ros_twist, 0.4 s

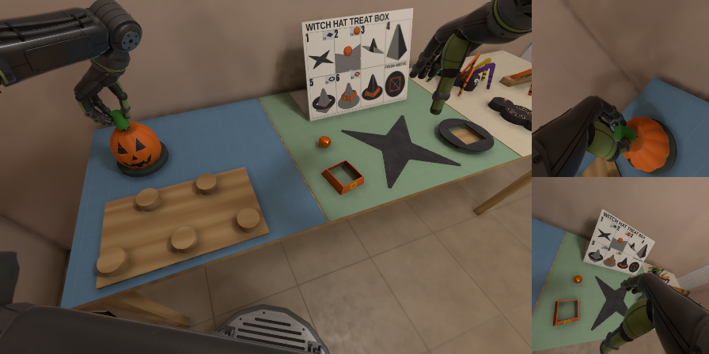R 511 -217 296, 0 0 -100, 100 0 0, 96, tips 15 -12 123, 21 106 124, 4 106 125, -13 107 122, -28 104 102. L 511 455 166, 0 0 -100, 24 -97 0, 22, tips 15 -25 124, 21 -62 126, 4 -63 126, -12 -56 122, -28 -57 109. Base. Camera 97 12 515, 61 9 -79, 15 -99 0

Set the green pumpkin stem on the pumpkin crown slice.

right_twist: {linear: {x: 0.000, y: 0.000, z: 0.000}, angular: {x: 0.00, y: 0.00, z: 0.00}}
right_gripper: {position: 0.096}
right_thumb: {thumb_x: 0.000, thumb_y: 0.000, thumb_z: 0.000}
right_index: {index_x: 0.000, index_y: 0.000, index_z: 0.000}
right_middle: {middle_x: 0.000, middle_y: 0.000, middle_z: 0.000}
right_ring: {ring_x: 0.000, ring_y: 0.000, ring_z: 0.000}
right_little: {little_x: 0.000, little_y: 0.000, little_z: 0.000}
left_twist: {linear: {x: 0.001, y: -0.001, z: -0.022}, angular: {x: 0.01, y: 0.00, z: -0.01}}
left_gripper: {position: 0.007}
left_thumb: {thumb_x: -0.001, thumb_y: 0.010, thumb_z: 0.002}
left_index: {index_x: -0.001, index_y: -0.005, index_z: 0.002}
left_middle: {middle_x: 0.000, middle_y: -0.003, middle_z: 0.000}
left_ring: {ring_x: 0.000, ring_y: 0.000, ring_z: 0.000}
left_little: {little_x: 0.000, little_y: 0.000, little_z: 0.000}
cmd_vel: {linear: {x: 0.000, y: 0.000}, angular: {z: 0.000}}
